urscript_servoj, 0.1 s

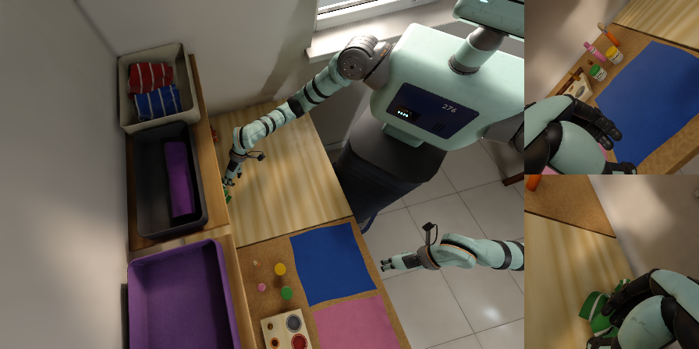R joints 12 30 16 98 56 -88 23, 480 -436 96, 2 -1 -100, 100 -7 2, 25, tips 13 20 104, 17 58 105, 3 58 106. L joints 35 60 -48 121 64 -66 46, 425 172 122, 0 0 -100, -80 59 0, 25, tips 13 -20 104, 18 -58 105, 3 -58 105. Torso joints 299. Base. Camera 669 -96 955, -28 -28 -92, -59 81 -7
servoj([0.2149, 0.5254, 0.2759, 1.7062, 0.9734, -1.5417, 0.4097]) # right
rq_move(177) # right
set_thumb([0.013, 0.020, 0.104]) # right
set_index([0.017, 0.058, 0.105]) # right
set_middle([0.003, 0.058, 0.106]) # right
servoj([0.6154, 1.0466, -0.8297, 2.1103, 1.1107, -1.1586, 0.8077]) # left
rq_move(175) # left
set_thumb([0.013, -0.020, 0.104]) # left
set_index([0.018, -0.058, 0.105]) # left
set_middle([0.003, -0.058, 0.105]) # left
set_torso([0.299])
set_base([0.000, 0.000, 0.0000])

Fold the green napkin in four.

servoj([0.2738, 0.5321, 0.2505, 1.5468, 0.9572, -1.4345, 0.3004]) # right
set_middle([0.003, 0.058, 0.105]) # right
rq_move(174) # left
set_thumb([0.013, -0.021, 0.105]) # left
set_index([0.017, -0.058, 0.106]) # left
set_base([0.000, 0.000, 0.0002])
